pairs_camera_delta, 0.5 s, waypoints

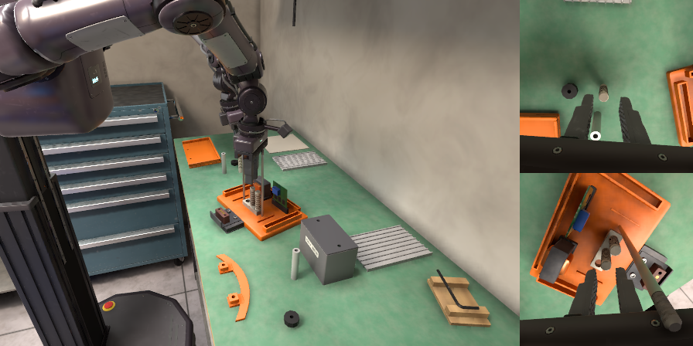R -22 10 833, -3 88 47, -35 43 -83, 21. L -66 -99 1053, 16 86 49, 26 44 -86, 30. Base. Camera 1329, 0 -89 -46

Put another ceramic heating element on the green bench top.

R: position x=-1 y=+30 z=+14 rotation rx=+0.1 ry=+0.0 rz=-0.1 | L: position x=+0 y=+0 z=+0 | base forward=+0 left=+0 turn_left=+0.0
